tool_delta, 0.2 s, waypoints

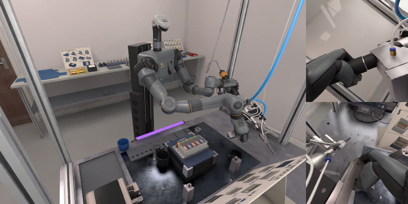R 501 611 739, 19 85 50, 25 45 -86, 61, tips 14 14 124, 28 92 125, 6 91 125, -14 43 56. L 563 464 1003, 56 77 30, -81 59 -1, 0, tips 16 -32 121, 24 -47 123, 6 -47 121, -13 -46 119. Base. Camera 692, -1 47 88, 100 3 0

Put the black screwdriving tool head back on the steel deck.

R507513497489487492485t504527495i499482500m500481497r500500501 L500528526489505487500t503476492i499513494m500500500r500501500
